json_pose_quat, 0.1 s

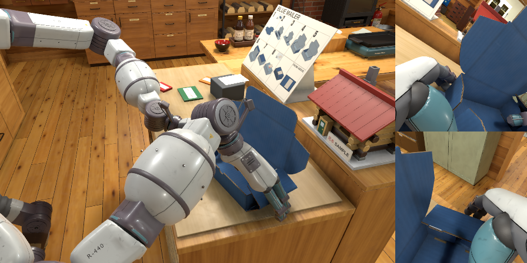R 834 -289 833, 28 28 -92, 34 -92 -18, 119, tips 21 -27 144, 30 141 147, 6 143 147. L 788 -99 818, 27 -89 -37, -96 -29 0, 119, tips 21 22 147, 30 -139 149, 6 -139 150. Base. Camera 538 -760 1388, 21 79 -57, 96 -26 -1
{"right": {"position": [0.834, -0.289, 0.833], "rotation": [0.121, -0.967, -0.154, -0.163], "gripper": 0.119, "thumb": [0.021, -0.027, 0.144], "index": [0.030, 0.141, 0.147], "middle": [0.006, 0.143, 0.147]}, "left": {"position": [0.788, -0.099, 0.818], "rotation": [0.333, 0.665, -0.493, 0.451], "gripper": 0.119, "thumb": [0.021, 0.022, 0.147], "index": [0.030, -0.139, 0.149], "middle": [0.006, -0.139, 0.150]}, "base": [0.000, 0.000, 0.000]}

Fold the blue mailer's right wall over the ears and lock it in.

{"right": {"position": [0.834, -0.292, 0.845], "rotation": [0.147, -0.965, -0.145, -0.165], "thumb": [0.021, -0.016, 0.150], "index": [0.030, 0.131, 0.153], "middle": [0.006, 0.133, 0.153]}, "left": {"position": [0.788, -0.100, 0.819], "rotation": [0.333, 0.666, -0.493, 0.450], "gripper": 0.118, "thumb": [0.021, 0.021, 0.147], "index": [0.029, -0.137, 0.150], "middle": [0.006, -0.139, 0.149]}}
